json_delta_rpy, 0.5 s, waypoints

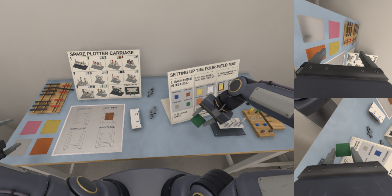R 335 -259 161, 10 30 -95, 72 64 28, 50. L 325 574 130, 82 0 -57, 57 0 82, 110. Base. Head -3 50. Camera 48 -3 665, 64 -3 -77, -5 -100 0

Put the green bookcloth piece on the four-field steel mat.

{"right": {"position": {"x": 0.0, "y": 201.1, "z": -37.5}, "rotation": {"roll": 11.2, "pitch": 13.9, "yaw": -14.3}, "grip": 0.43}, "left": {"position": {"x": 0.2, "y": 0.1, "z": -0.2}}, "base": {"forward": 0.1, "left": 0.0, "turn_left": 0.0}}
